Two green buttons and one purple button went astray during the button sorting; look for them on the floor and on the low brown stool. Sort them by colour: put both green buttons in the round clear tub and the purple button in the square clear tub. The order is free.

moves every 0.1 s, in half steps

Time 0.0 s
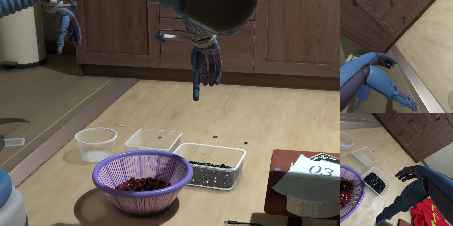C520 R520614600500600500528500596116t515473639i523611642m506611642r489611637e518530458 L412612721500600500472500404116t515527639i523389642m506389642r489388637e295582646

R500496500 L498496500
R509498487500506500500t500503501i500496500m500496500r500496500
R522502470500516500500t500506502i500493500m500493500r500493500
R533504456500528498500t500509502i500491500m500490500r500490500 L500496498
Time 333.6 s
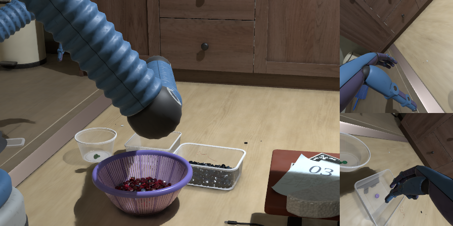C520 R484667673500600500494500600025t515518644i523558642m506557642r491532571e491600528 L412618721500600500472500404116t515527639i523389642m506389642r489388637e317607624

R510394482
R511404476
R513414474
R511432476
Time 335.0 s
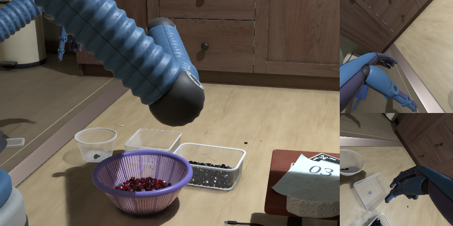C520 R488638665500600499494501600025t515518644i523558642m506557642r491532571e502591521 L412618721500600500472500404116t515527639i523389642m506389642r489388637e317607624

done
